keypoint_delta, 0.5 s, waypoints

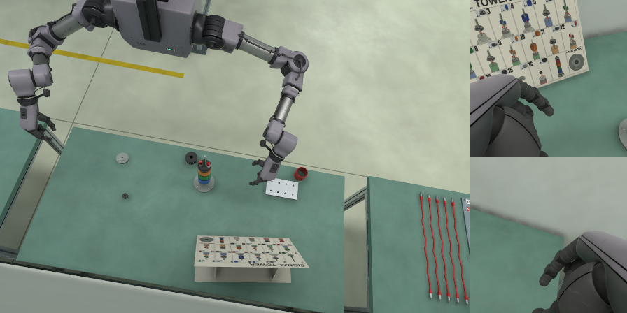R -620 1171 592, 32 95 -5, -29 4 -96, 15, tips 15 26 125, 22 68 126, 5 43 74, -11 40 66, -27 37 59. L 209 1266 487, -43 88 18, 5 -18 98, 48, tips 15 -3 125, 24 -89 126, 5 -43 74, -11 -40 66, -27 -37 59. Base. Camera 1452, 9 91 41, 99 -10 0

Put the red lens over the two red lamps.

R500500500499500495501499504t500500500i500499500m500500500r500500499l500500500 L672570552480503468510500478t500499500i500500500m500500500r500500500l500500500 B500500500
